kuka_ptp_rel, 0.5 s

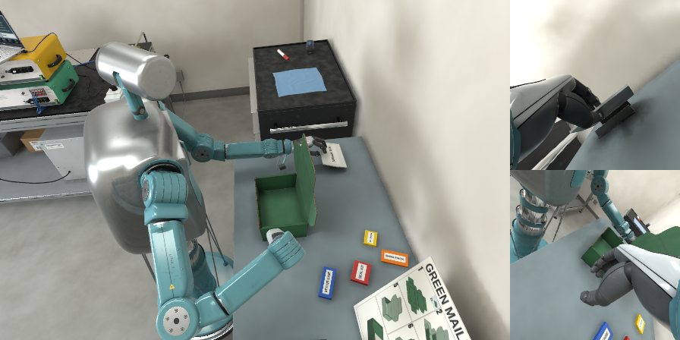R joints 154 120 -144 121 -79 86 118, 290 -378 117, 0 0 -100, 26 97 0, 44, tips 15 18 124, 21 76 125, 4 76 125. L joints 34 -10 -14 55 -31 5 29, 685 18 50, 74 -26 -62, -58 20 -79, 2, tips 15 -40 123, 21 -56 124, 4 -57 124. Torso joints 341. Base. Camera 113 -855 988, 21 68 -70, 92 -38 -9

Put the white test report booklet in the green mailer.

R: PTP_REL {A1 0.05, A2 -0.06, A3 0.05, A4 -0.12, A5 0.11, A6 0.06, A7 -0.05}
R: GRIP(43.5)
L: PTP_REL {A1 4.54, A2 14.10, A3 -20.41, A4 23.80, A5 19.00, A6 -31.60, A7 3.79}
L: GRIP(0.0)
L: SET_thumb({thumb_x 0.3, thumb_y -6.0, thumb_z -2.3})
L: SET_index({index_x -0.1, index_y 5.8, index_z -2.1})
L: SET_middle({middle_x 0.5, middle_y 4.0, middle_z -1.5})
